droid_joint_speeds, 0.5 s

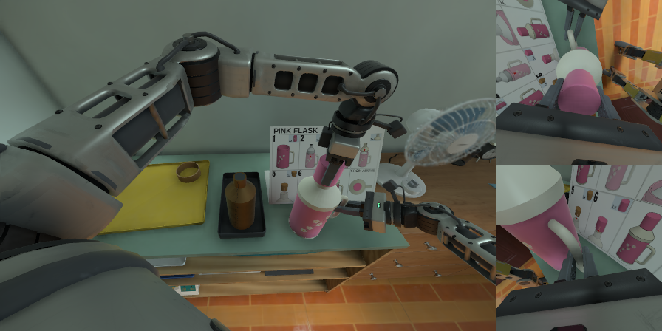R joints 55 35 -76 64 -45 52 -92, 520 -76 100, 7 88 -47, 100 -8 0, 14. L joints 100 11 -98 80 -79 86 161, 470 0 268, 0 0 -100, -100 -6 0, 57. Torso joints 487. Base. Head 28 43. Camera 113 39 565, 65 34 -68, 47 -88 0

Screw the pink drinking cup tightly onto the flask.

[0.00, 0.00, 0.00, 0.00, 0.00, 0.00, 0.00, 1.00, -0.07, 0.00, 0.05, 0.00, -0.07, 0.03, -1.38, 0.57, 0.000, 0.000, 0.000, 0.000, 0.00, 0.00]
